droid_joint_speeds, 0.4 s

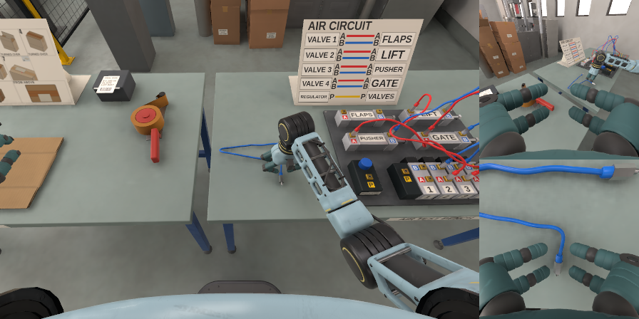R joints 22 5 -24 82 11 -96 108, 500 -134 843, 8 0 -100, 8 -100 0, 26, tips 19 -22 110, 19 21 109, -19 21 109, -19 -21 109. L joints 2 135 -61 114 51 73 124, 374 401 1164, 67 -71 -21, -73 -68 1, 26, tips 19 21 109, 19 -21 109, -19 -21 109, -19 21 109. Torso joints 791. Base. Head 0 57. Camera 123 2 1478, 54 0 -84, 0 -100 0

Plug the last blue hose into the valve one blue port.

[0.00, -0.02, 0.03, -0.02, -0.03, 0.00, 0.08, 0.77, 0.000, 0.000, 0.000, 0.000, 0.000, 0.000, 0.000, 0.000, 0.000, 0.000, 0.000, 0.000, 0.00, 0.00, 0.00, 0.00, 0.00, 0.00, 0.00, 0.76, 0.000, 0.000, 0.000, 0.000, 0.000, 0.000, 0.000, 0.000, 0.000, 0.000, 0.000, 0.000, 0.000, 0.000, 0.000, 0.000, 0.00, 0.00]
